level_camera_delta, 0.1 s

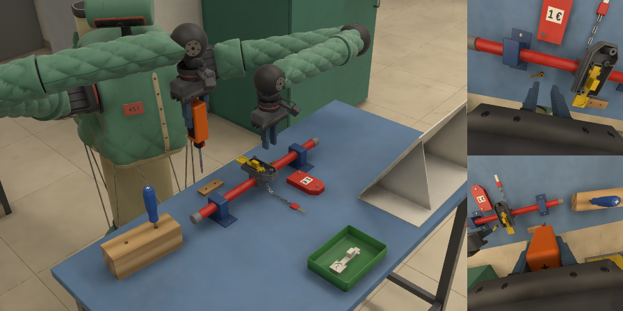R -125 669 1176, 0 100 1, -71 1 -70, 42. L 69 860 1351, 0 100 0, -71 0 -70, 24. Base. Camera 959, -3 56 83, 100 5 0

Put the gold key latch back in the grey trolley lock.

R500500498500500500490 L504535506500500500500
